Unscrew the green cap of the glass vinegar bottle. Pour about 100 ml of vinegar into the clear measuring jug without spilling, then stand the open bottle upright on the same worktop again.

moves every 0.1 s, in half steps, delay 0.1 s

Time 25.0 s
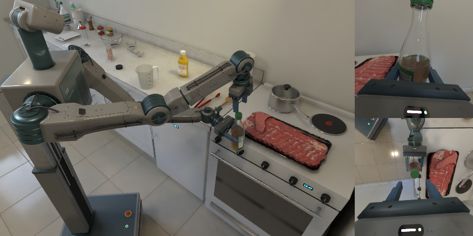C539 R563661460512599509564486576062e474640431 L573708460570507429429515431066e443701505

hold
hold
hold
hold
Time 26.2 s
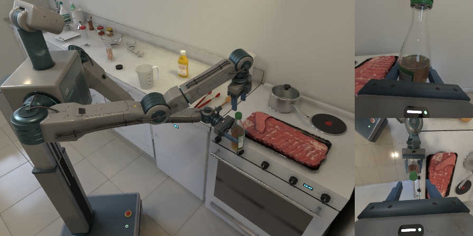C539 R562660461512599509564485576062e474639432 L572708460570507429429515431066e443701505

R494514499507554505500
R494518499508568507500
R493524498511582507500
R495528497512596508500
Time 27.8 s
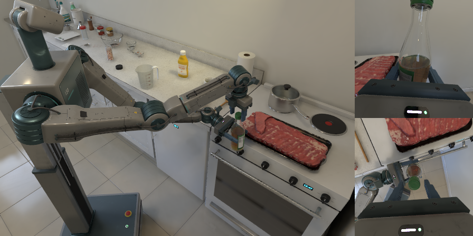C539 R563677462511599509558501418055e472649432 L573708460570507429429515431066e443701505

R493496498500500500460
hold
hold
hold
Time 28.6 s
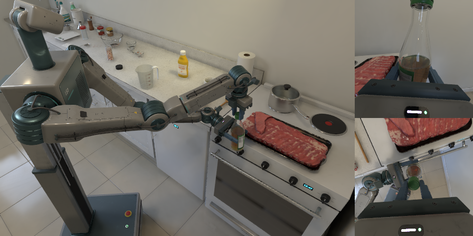C539 R563677462512599509558501418030e472649432 L573708460570507429429515431066e442701505

R493494498491432495500
R494494499488412492500
R493494501487394490500
R493496501487384490500 L494492499501502502500
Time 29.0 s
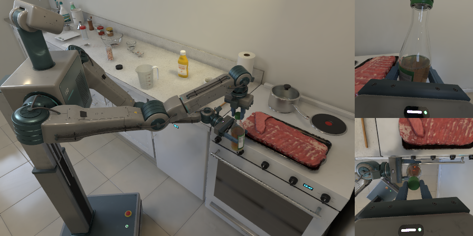C539 R563677462511599509583495444030e473648432 L572708460571507430430515431066e442702505

R493496501487380490500
R493496501487378490500
R492496499487378490500
R490496500487376490500
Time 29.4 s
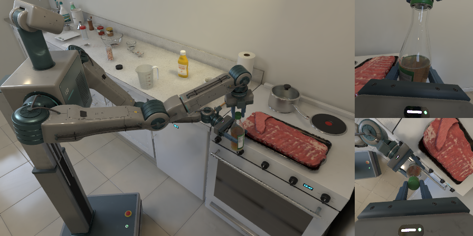C539 R563677462512599508598487514030e473648432 L572708460570507429429515431066e442702505

R490496500487376490500
R490496500487376490500
R490496500488378492500
R490496500487378493500
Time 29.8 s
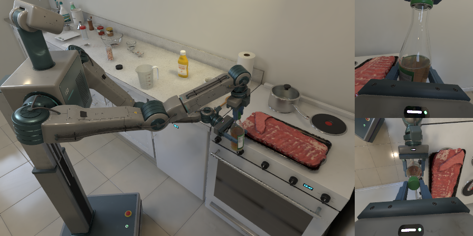C539 R563676462513599508560486579030e472649432 L572708460570507429429516432066e442702505

R490496500487378493500
R489496499485378491500
R489496499485378491500
R489496499485378491500
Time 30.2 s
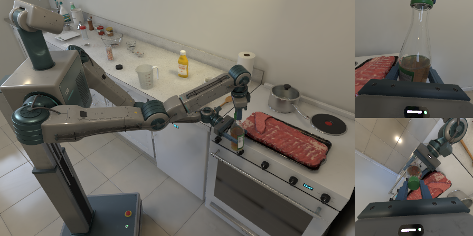C539 R563676462513599509489493599030e472648432 L572708460570508429429516432066e442702505

R490498497487378493500
R490498497487378493500
R489496496485378491500
R489496496484376492500
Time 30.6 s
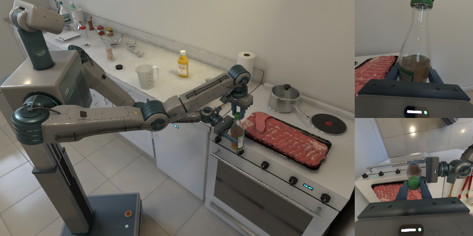C539 R563676462513599509418505557030e472649432 L572708460570509429429516432066e442702505

R489496496484376492500
R489496496484378492500
R489496496484378492500
R491498495484378492500
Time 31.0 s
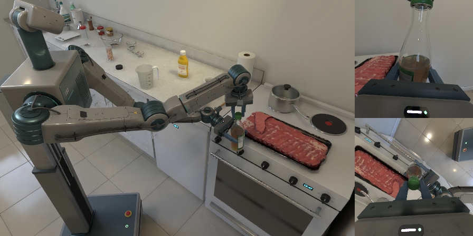C539 R563676462513599509401514494030e472649432 L572708460570509429429516432066e442701505

R491498495484378492500
R491496495484378492500
R492496496484378492500
R493496498487388490500
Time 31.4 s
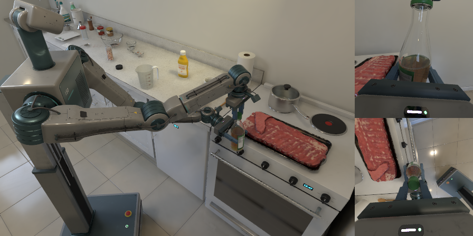C539 R563676462512599509434515427030e472648432 L572708460570508429429515432066e442701505

R495496497488402489500
R493494498491428492500
R492490496495460497500
R492486496
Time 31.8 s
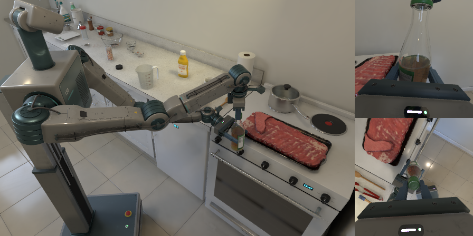C539 R563676462511599509493510401030e473648432 L572708460570508429429515431066e443701505

R492484496
R492482496
R492480496
R493480498
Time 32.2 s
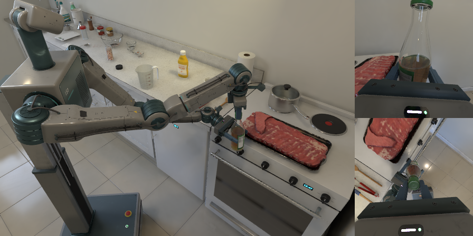C539 R563674462511599509496510401030e473647432 L572708460570508429429515431066e443701505

R493480498
R493484498
hold
hold
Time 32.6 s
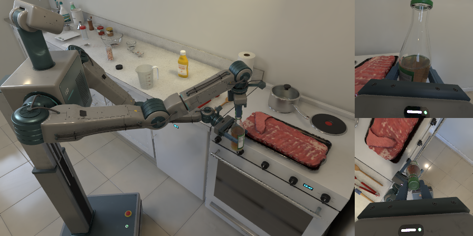C539 R562672461511599509496509401030e473646432 L572707460570508429429514431066e443701505

hold
R492488499 L494490512498496497500
R490478497 L490484529496490495500
R489464496 L483478559491482492500
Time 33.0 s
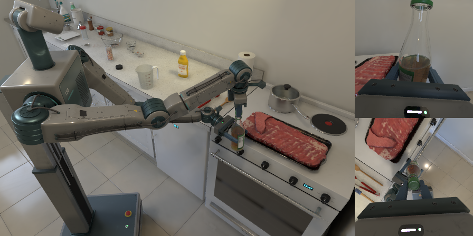C539 R562671461511599509496509401030e473646432 L572707461570507429429514431066e442702505

R486454496 L477470587486476488500
R488456497 L470468611484470487500
R490464497 L464466621482466487500
L457468626482464487500
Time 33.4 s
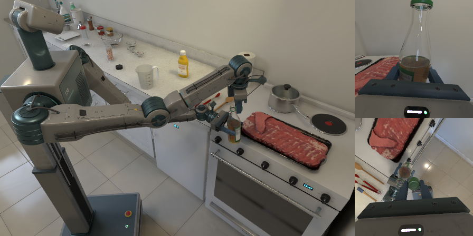C539 R562665461511599509496510401030e473643432 L570704474580499439440513421066e434709509

R493490498 L453472627482466487500
L449474625483466488500
L446476625484466490500
L441478621483468491500
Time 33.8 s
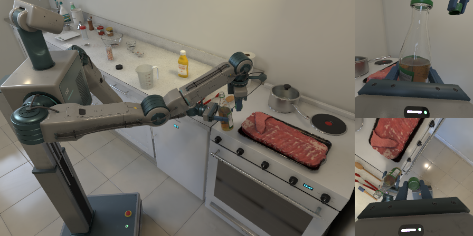C539 R561663461511599509496509401030e474642432 L562700497590487458459507409066e422718517

L438480621484470492500
L434482619484470492500
L430484617485470494500
L427486614485472494500
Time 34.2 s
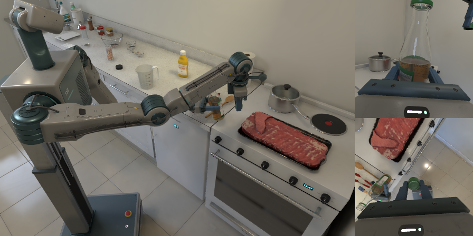C539 R561663461511599509496509401030e474642432 L552698519595479478477499403066e409724526

L423488612485472494500
L422488611485474497500
L418488609485474497500
L415488606484476500500
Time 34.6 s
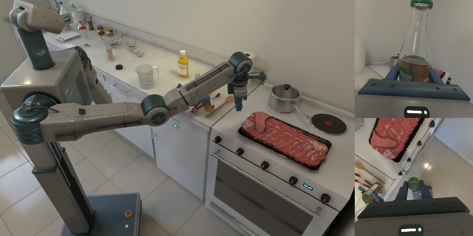C539 R561663461511599509496509401030e474642432 L539697540597476496494490401066e396728537

L413490603484476500500
L410490602484476502500
L408492599483476504500
L406494598481476505500
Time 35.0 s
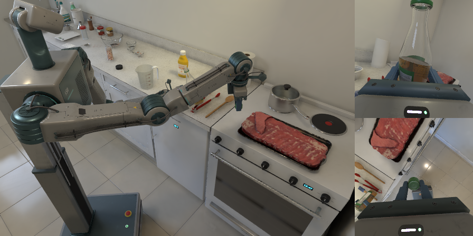C539 R561663461511599509496509401030e474642432 L524697559596476513508480402066e381727551

L404496594481474505500
L401500594479472506500
L399504591478472507500
L397508589476470509500
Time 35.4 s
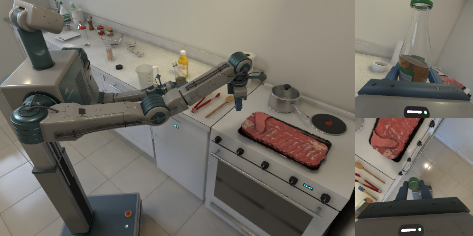C539 R561663461511599509496509401030e474642432 L507697577594483530523469408066e365721567

L396512585476468509500
L397516579475466510500
L402520573475464510500
L413520561477468510500
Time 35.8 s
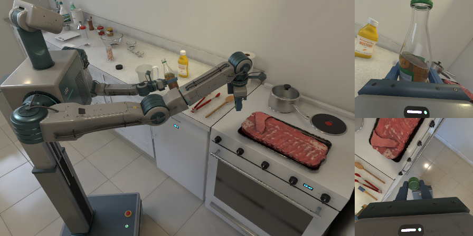C539 R561663461511599509496509401030e474642431 L489700592587494548542458420066e351708583

L428518547482472507500
L448514534487480506500
L465508520492486503500
L480502511497492502500
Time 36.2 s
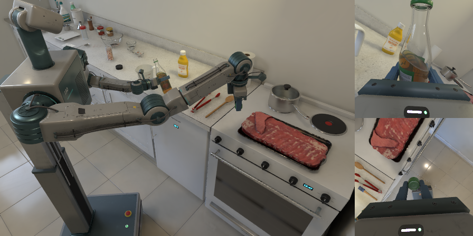C539 R561663461511599509496509401030e474642431 L476705602578506562556451434066e345699591

hold
hold
hold
hold
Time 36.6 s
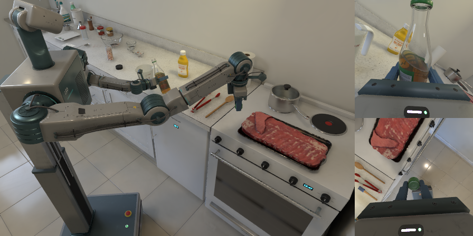C539 R561663461511599509496509401030e474642431 L473706603576508565559451436066e344697592

hold
R495496494 L498494497499500498500
R497498492 L499494496
hold
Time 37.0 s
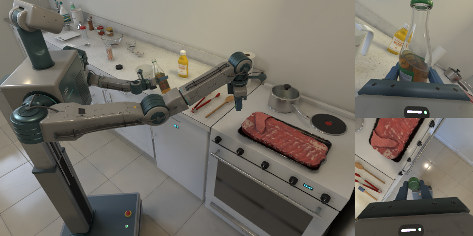C539 R561663461511599509496509401030e474642431 L473706603576508565559451437066e344697592

hold
hold
hold
L498494497499500498500
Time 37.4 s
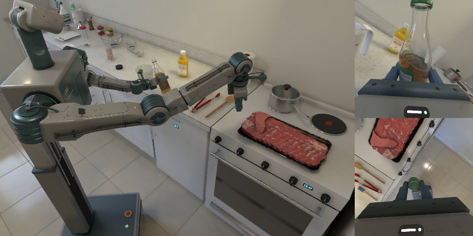C539 R561663461511599509496509401030e474642431 L474706603576508565559450437066e345698592

L496492498496500495500
R495496497 L496492501494500492500
L495492504488500489500
L492492506486500486500
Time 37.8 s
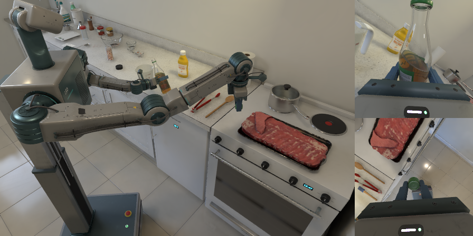C539 R561663461511599509496509401030e474642431 L474706603576507565558448438066e345697592

L492492509482500484500
L489492512481500482500
L489492512481500482500
L487490510482500481500
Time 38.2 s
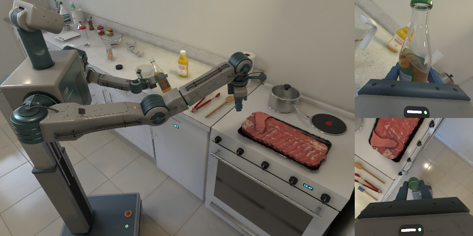C539 R561663461511599509496509401030e474642431 L473706605577507564553436444066e344693596

L488490507483498482500
L488488507482498484500
L489488506481500482500
L489486506481500482500
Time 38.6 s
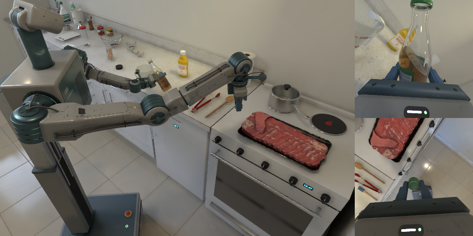C539 R561663461511599509496509401030e474642431 L471705608577506564545425452066e343688600

L489486506482500481500
L491486505482500481500
L490484503481500482500
L491484502482500484500
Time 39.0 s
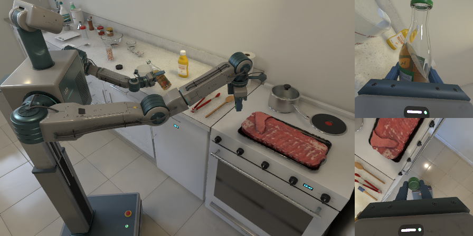C539 R561663461511599509496509401030e474642431 L470704609578504563536415461066e343682604

L494482499482500484500
L496482498485500484500
L496482498487500487500
L496484498490500490500
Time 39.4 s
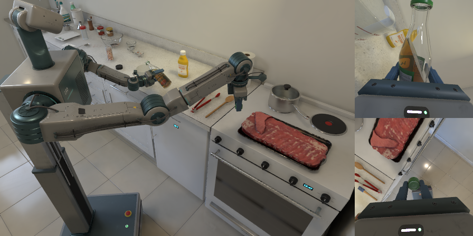C539 R561663461511599509496509401030e474642431 L469702610578503562526408472066e344677607

L496486498491500492500
hold
L498490497496500495500
hold
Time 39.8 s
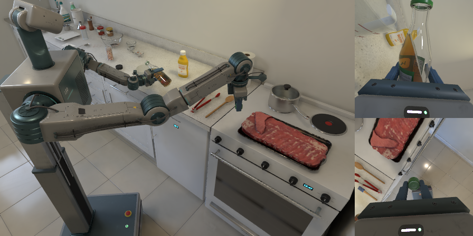C539 R561663461511599509496509401030e474642431 L469701610578503562522405477066e345675608

hold
hold
L496488498496500495500
L496484498491500489500
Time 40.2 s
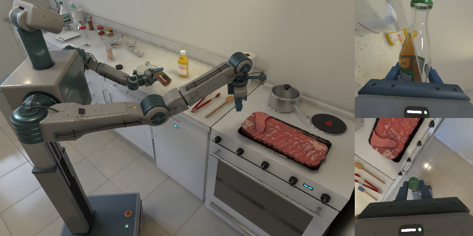C539 R561663461511599509496509401030e474642431 L469700610578503562522405477066e345675608

L494478499486500486500
L494476499485500484500
L496474498485500484500
L495476497486500486500
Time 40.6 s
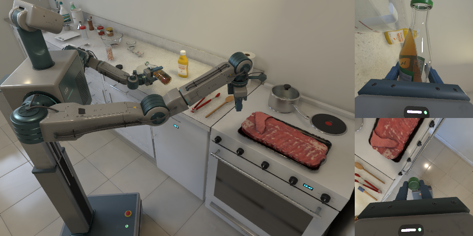C539 R561663461511599509496509401030e474642431 L469698610579502562515402484066e346670611

L498478497487500487500
L498480497490500490500
L496482498491500492500
L495486497495500494500
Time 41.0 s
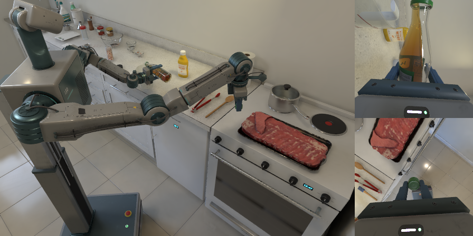C539 R561663461511599509496509401030e474642431 L469696610579501562507401492066e348666613

L496488498
hold
L496490498499500498500
hold
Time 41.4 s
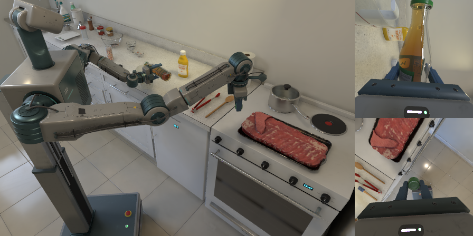C539 R561663461511599509496509401030e474642431 L469694611579500562504400495066e349663614

L496492495498500497500
L498492497
hold
L496492498499500498500
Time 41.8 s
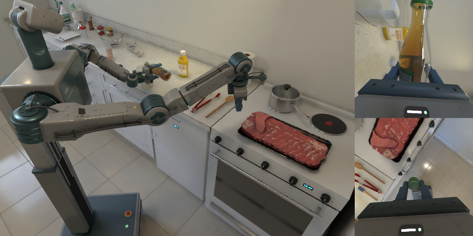C539 R561663461511599509496509401030e474642431 L469694610579500562503400496066e349663614

hold
L498490497499500498500
L498490497
L498490497499500498500
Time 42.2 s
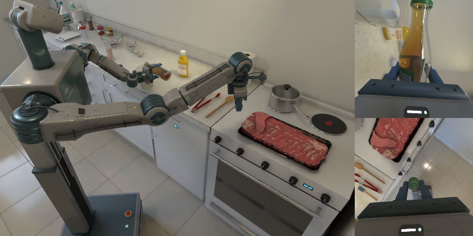C539 R561663461511599509496509401030e474642431 L469694611579500562503400497066e349662615

hold
L495492497499500498500
hold
L496492498499500498500
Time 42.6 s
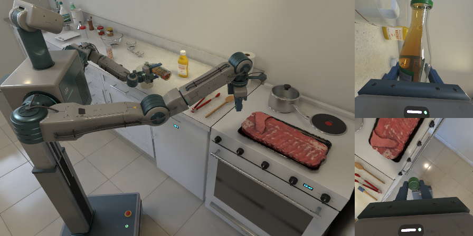C539 R561663461511599509496509401030e474642431 L469694611579500562502400497066e349662615

hold
L498492497499500498500
hold
L498490497499500498500
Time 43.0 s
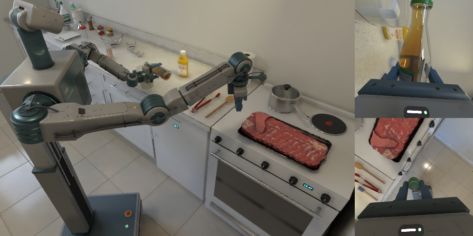C539 R561663461511599509496509401030e474642431 L469693611579500562502400498066e350661615

L496490498500500497500
L496490498500500497500
L495492497498500497500
hold
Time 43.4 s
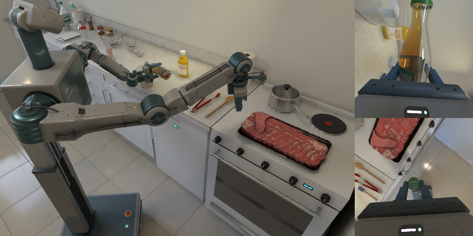C539 R561663461511599509496509401030e474642431 L469693611579500562501400498066e350660615

hold
hold
L498496497504500502500
L498502497508500507500
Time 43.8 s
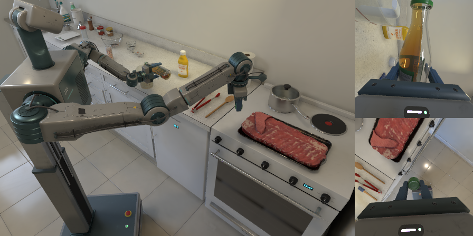C539 R561663461511599509496509401030e474642431 L468693611579500562500400500065e350660616

L499510496514500512500
L499516496518500516500
L499520496521500519500
L498520494523500520500
